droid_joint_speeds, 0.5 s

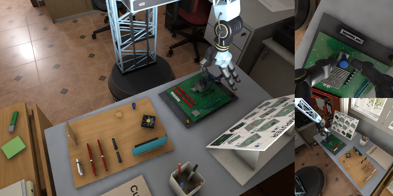R joints -7 42 2 112 -3 26 -19, 662 90 816, 0 0 -100, 86 50 0, 28, tips 0 -27 176, 30 123 158, 0 24 177, -30 125 157. Torso joints 505. Camera 1146 -508 1552, -55 27 -79, 45 89 -1

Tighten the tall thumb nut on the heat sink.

[0.00, 0.00, 0.00, 0.00, 0.00, 0.00, 0.00, 1.00, 0.000, 0.018, -0.001, 0.000, 0.000, 0.000, 0.000, -0.022, 0.002, 0.000, 0.000, 0.000, 0.000]
